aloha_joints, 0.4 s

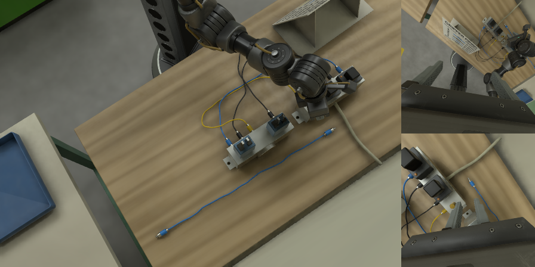R joints 22 -3 13 93 -6 -97 -43, 594 -294 136, 31 6 -95, 58 -81 13, 28. L joints 148 -3 -122 93 -49 55 -169, 457 1 571, 0 0 -100, 0 -100 0, 110. Torso joints 940. Base. Camera 535 -691 1111, -19 18 -96, 87 48 -8
[2.575, -0.061, -2.131, 1.622, -0.856, 0.968, -2.957, 1.00, 0.387, -0.058, 0.230, 1.621, -0.110, -1.694, -0.746, 0.25, 0.940, 0.000, 0.000, 0.000]

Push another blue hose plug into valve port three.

[2.574, -0.062, -2.132, 1.620, -0.856, 0.970, -2.958, 1.00, 0.516, -0.043, 0.295, 1.386, -0.205, -1.664, -0.921, 0.25, 0.940, 0.000, 0.000, 0.000]
